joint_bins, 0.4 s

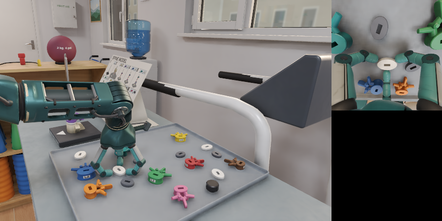R joints -2 15 68 38 -66 108, 493 79 863, 1 0 -100, -44 -90 0, 43, tips 0 -30 136, 25 15 136, -26 15 136. Torso joints 844. Base. Camera 272 -439 1231, 55 77 -31, 82 -57 4

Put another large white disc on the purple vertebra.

128 129 125 128 129 127 65 128 132 129 125 126 129 132 127 129 128 128 128 128
